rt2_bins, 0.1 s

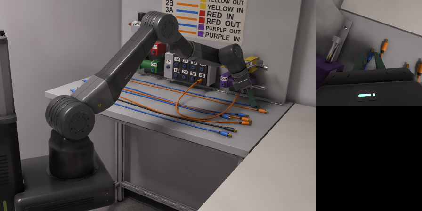R 835 87 25, 43 -26 -87, -51 -86 0, 31. Base. Camera -150 -1106 565, 39 85 -36, 91 -41 4

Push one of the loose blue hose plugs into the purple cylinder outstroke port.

0 128 128 126 128 128 128 182 128 128 128
